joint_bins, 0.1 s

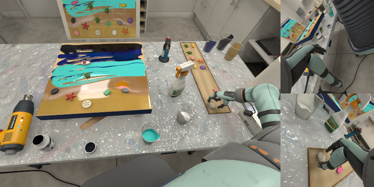R joints -19 37 39 94 105 -90 -36, 259 -545 28, 3 1 -100, 89 45 3, 26, tips 13 13 105, 13 65 106, 5 37 62. L joints -21 68 21 90 139 -99 -53, 270 518 101, -7 -3 -100, -41 91 0, 81, tips 13 16 100, 18 -95 101, 3 -95 102. Torso joints 257. Base. Head -25 50. Camera 116 -32 612, 49 -27 -83, -42 -91 5

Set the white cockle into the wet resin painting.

128 127 128 127 129 128 126 82 128 128 128 128 128 128 128 128 128 128 128 128 128 128 128 128 255 128 128 128 128 128 128 128 128 128 128 128 128 128 128 128
